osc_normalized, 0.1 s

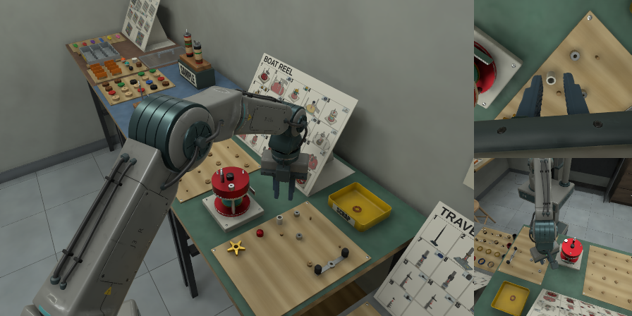R 571 364 82, -1 -1 -100, 84 -54 0, 25. Camera 266 -257 731, 23 76 -61, 94 -33 -5

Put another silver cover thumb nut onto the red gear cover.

[0.053, -0.019, -0.053, 0.016, 0.004, 0.286, 0.55]
